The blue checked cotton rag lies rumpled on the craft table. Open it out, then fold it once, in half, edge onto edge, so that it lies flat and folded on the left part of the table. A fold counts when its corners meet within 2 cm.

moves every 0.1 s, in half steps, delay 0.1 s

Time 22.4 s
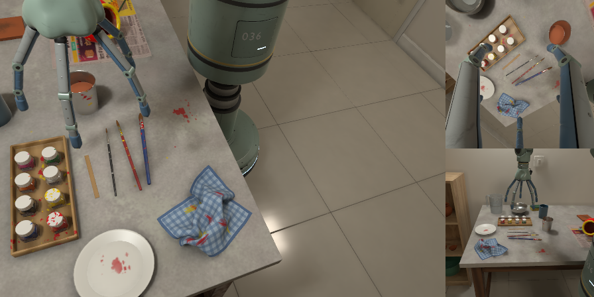C553 R455596343500600500593500536182t500400692i595469692m559581692r441581692l405469692e481498384

hold
Ri504499499l496499499
Ri515495493l485495493
Ri527491486l473491486
Ri530490483l470490483
Ri526492483l474492483
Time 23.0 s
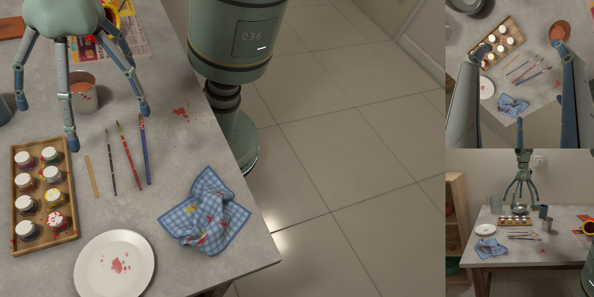C553 R455596343500600500593500536182t500400691i610464685m559581692r441581692l390464685e481498384

Ri515495488l485495488
Ri508497493l492497493
hold
hold
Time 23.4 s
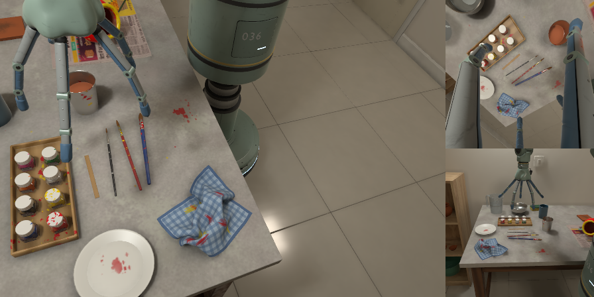C553 R455596343500600500593500536182t500400692i634456669m559581692r441581692l366456669e481498384

R504502499500508500500t500506500m497495500r503495500
R511504494500518500500t500512500m493491500r507491500
R524508485500538500500t500511500m493491500r507491500
R539514478500560500500t500509500m494491500r506491500
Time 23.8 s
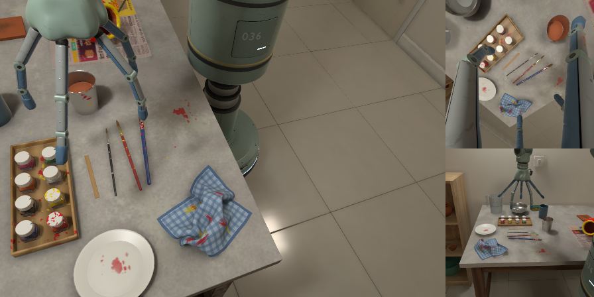C553 R457597342500600500596500526169t500409692i637456667m553573692r447573692l363456667e482498384

R548518473500576500500t500506500m494491500r506491500
R553520469500584500500t500505500m494491500r506491500
R554520468500588500500t500506500m494491500r506491500
R556520467500590500500t500507500m494491500r506491500
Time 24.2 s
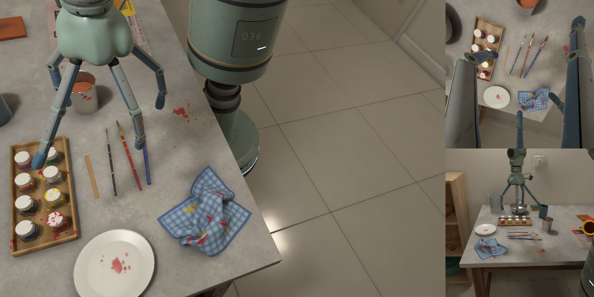C553 R467601336500600500595500470145t500418692i637456667m545562692r455562692l363456667e487500379

R554520468500590500500t500508500m494491500r506491500
R554520468500590500500t500508500m493491500r507491500
R554520468498590501500t500508500m493491500r507491500
R554518468498590501500t500508500m493491500r507491500
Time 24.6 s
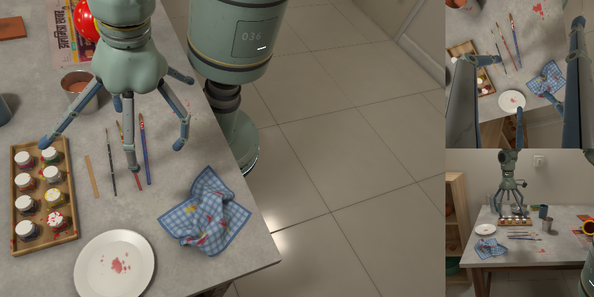C553 R479605330500600501556501417119t500429692i637456667m537551692r463551692l363456667e495503374

R554518466497590499500t500509500m493491500r507491500
R556520465497590499500t500509500m493490500r507490500
R554520468500590500500t500510500m493490500r507490500
R554520468500590500500t500509500m493490500r507490500
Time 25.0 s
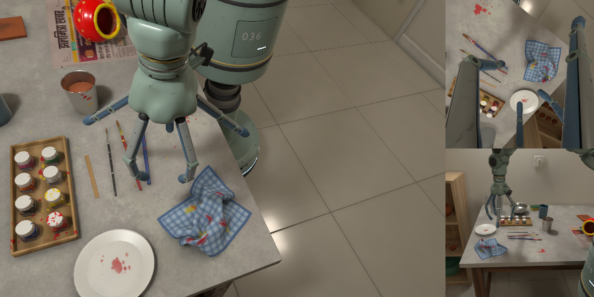C553 R491609323500600500492500400091t500440692i637456667m528539692r472539692l363456667e503508368

R553520470498586501500t500510500m493490500r507490500
R549518472498580501500t500512500m493490500r507490500
R539514478500566500500t500512500m497495500r503495500
R526512484499546498500t500512500m497496500r503496500
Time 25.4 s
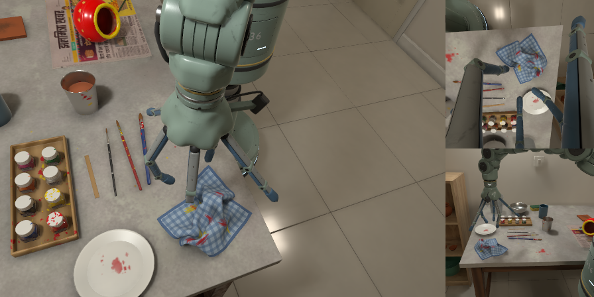C553 R502613316500600500436500423061t500455692i637456667m519526692r481526692l363456667e511514363

R514506493497524499500t500513500
R505500496498508501500t500505499i501500499m497495499r503495499l499500499
Rt500517495i498501502m490486495r510486495l502501502
Rt500502500i502499498m499499500r501499500l498499498
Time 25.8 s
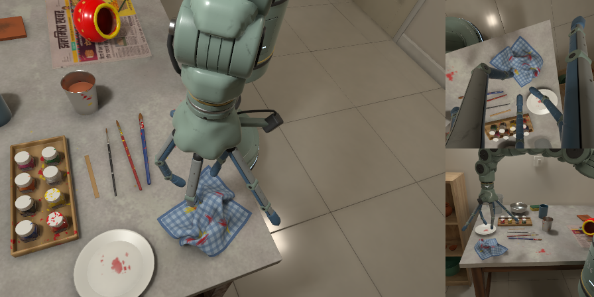C553 R505614315500600500424500435048t500468692i637456667m517523692r483523692l363456667e514516362

R500500500t500497501i503499497m501502501r499502501l497499497
R498506501t500497502m503504502r497504502
R498516501500502500500i501500499m499499500r501499500
R494534500t500515496i499500501m493490497r507490497l501500501
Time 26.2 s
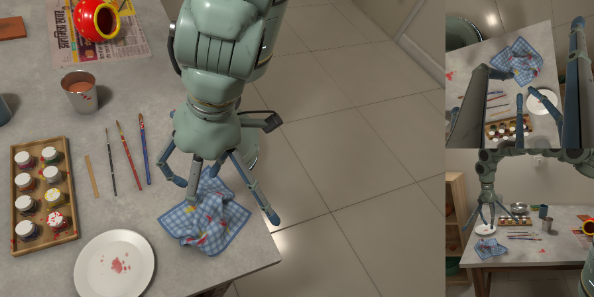C553 R505615315500600500425500434042t500469691i637456667m515520691r485520691l363456667e514516362

R489556500500504500500t500502500i502499498m500500501r500500501l498499498
R485572499500506500500t500506499i502499498m497496499r503496499l499500498
R485580499500506500500t500496503i502499497m504505502r496505502l498499497
R487572498498504501500l497499497
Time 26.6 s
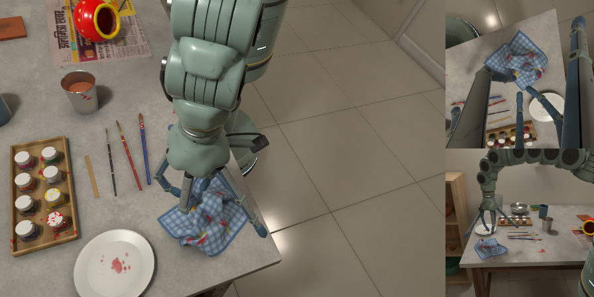C553 R502628315500600501422501437028t500479690i637455667m511516690r489516690l365456669e513524360

R491560499i503499497l495498495
R496546501498502501500t500499500i505498495
R498532501i505498495l495498495
R499516498i504499496l495498495
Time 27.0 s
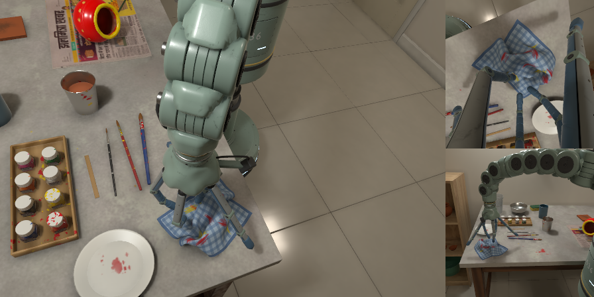C553 R501640315500600501421501439036t500476692i635456669m514520692r486520692l366456670e512535358

R499506498i505498495
hold
hold
R498512501i503499497
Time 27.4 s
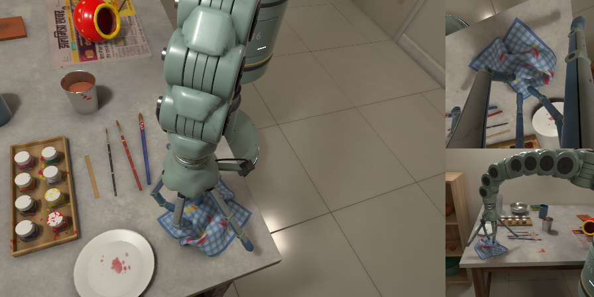C553 R500641314500600500421500439036t500476692i637456667m514520692r486520692l364456668e512536358

R497524499
R496530499
R496528499
R498518501
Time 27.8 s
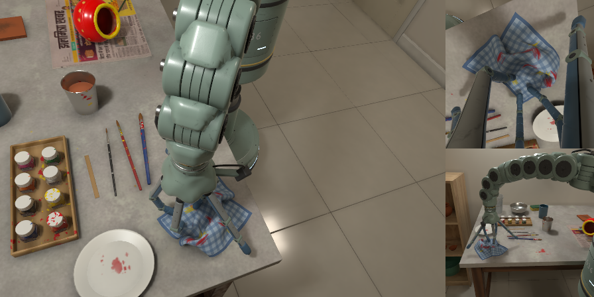C553 R500646314500600500421500439036t500476692i637455667m514520692r486520692l364456668e511540357

R500506500
hold
hold
R507504502500488500500t500499500m501502500r499502500
R517504505500474500500
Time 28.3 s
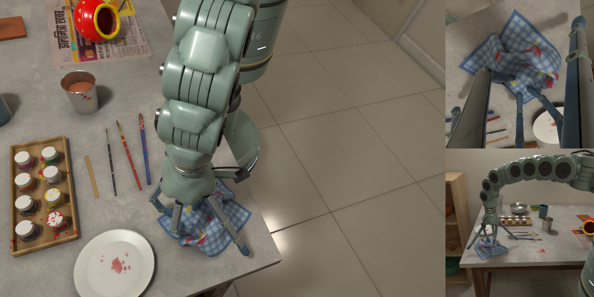C553 R500647314500600500421500439035t500476691i637455667m514519691r486519691l364456668e511541357

R527504505502460499500m501502501r499502501
R534504507502448499500
R537504508500442500500
R538504510500442500500
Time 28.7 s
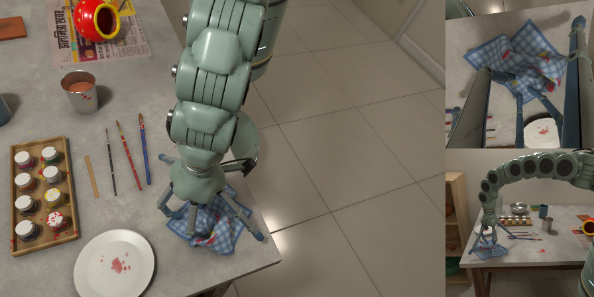C553 R504647314499600500440500420037t500475691i637455667m514520691r485520691l364456668e513539357

R539504507501442497500
R537504508503444497500
R538504512502448499500r500500501
R543504512502452499500
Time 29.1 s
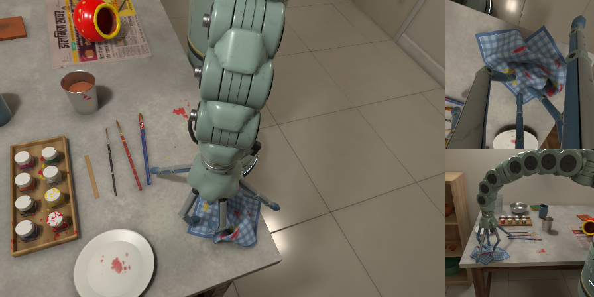C553 R511647316500600499474499404037t500475691i637455667m514520691r485520691l364456668e517536357

R547504513502456499500
R547504513502460499500
R550504516502460499500
R548504517502462499500
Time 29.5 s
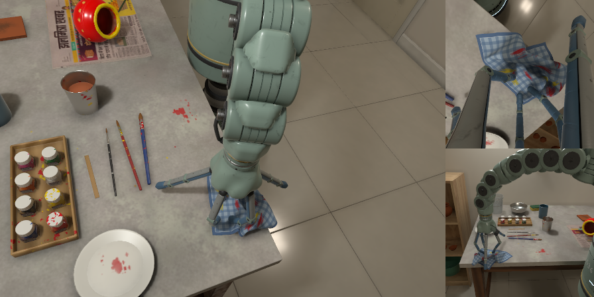C553 R521647318499600499511499401037t500475691i637455667m514520692r486520692l364456668e523534358

R543504514502468499500r499501500
R533504509502476499500
R518504504502486499500
hold
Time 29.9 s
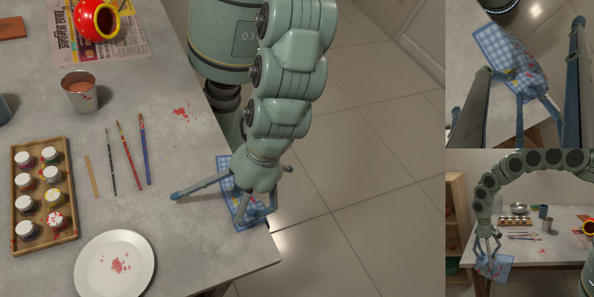C553 R530647321500600499534499406037t500475691i637455667m514519691r486520691l364456668e529532359

hold
R501504502
Rm502503501
hold
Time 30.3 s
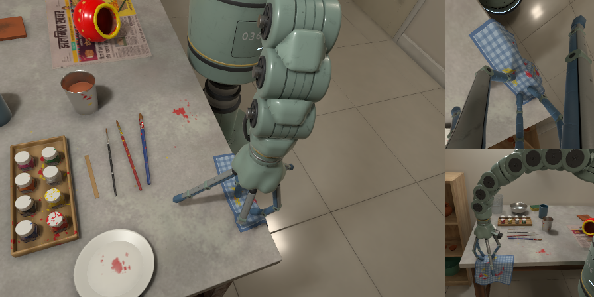C553 R530647321500600500536500407037t500475691i637455667m514519691r485520691l364456668e529532359

hold
Rt500500501
hold
Rr500500501
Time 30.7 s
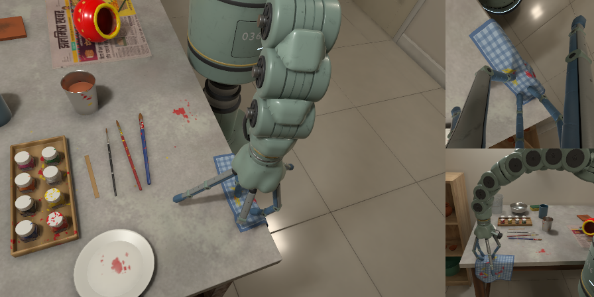C553 R530647321500600500536500407037t500475691i637455667m514520691r485520691l364456668e529532359

hold
hold
hold
Rt500499500
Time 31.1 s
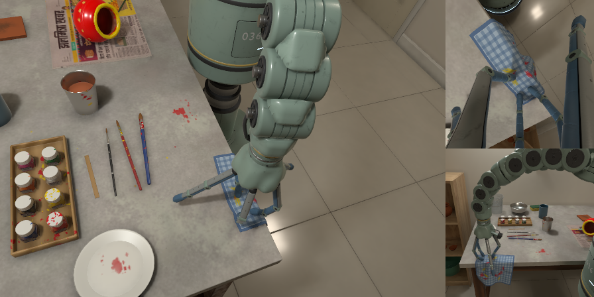C553 R530647321500600500536500407037t500476692i637455667m515520691r486520692l364456668e529532359

hold
hold
hold
hold
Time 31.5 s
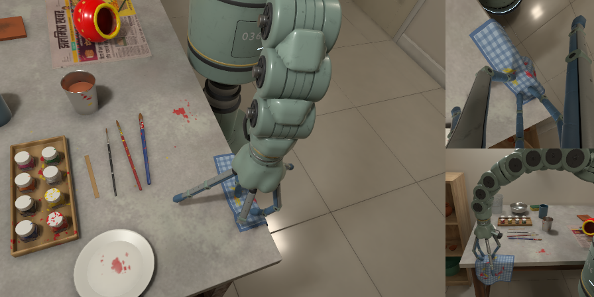C553 R530647321500600500536500407037t500475692i637455667m515520691r486520692l364456668e529532359

Rt500500499r499501500
hold
hold
R490504497t500500501
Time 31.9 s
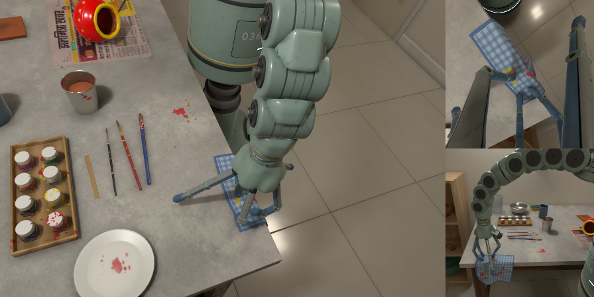C553 R530647321500600500536500407037t500475691i637455667m515520691r486520691l364456668e529532359

R478504493i501500499m500501500l498499498
R469504490t500504499i499500500m497496499r502497499l499500499
R464504487500498500500t500508497i494502505m495493498r505493498l505501504
R461504486t500505498i493502506m496495499r503495499l508503507
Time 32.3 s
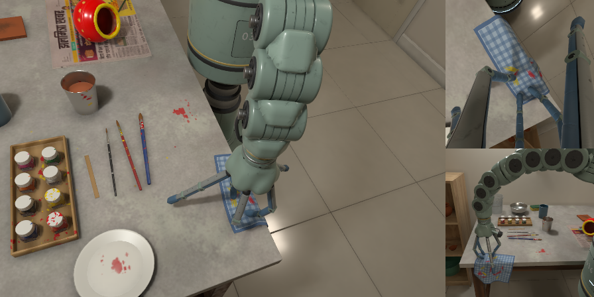C553 R527647320500600500536500407035t500477691i635456669m514520691r486519691l364456668e527533359

R460502489t500501500i497501503r501499500l506502505
R462502490t500493503i512496489m504505502r496506502l490497491e468514499
R462502488i511496490m505507502r495507502
R461502486i508497492m505507502r494508502
